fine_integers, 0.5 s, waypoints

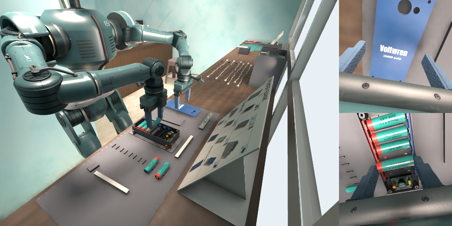R 433 -42 84, 0 0 -100, 0 100 0, 64. L 424 216 43, 0 0 -100, -4 -100 0, 100. Base. Camera 754 -465 462, -43 72 -54, 85 52 2
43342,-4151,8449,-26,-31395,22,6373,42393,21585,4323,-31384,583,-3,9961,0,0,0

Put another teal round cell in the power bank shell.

43398,-4157,6654,112,-31393,20,5888,42388,21595,4320,-31384,580,-1,9961,-19,-6,0
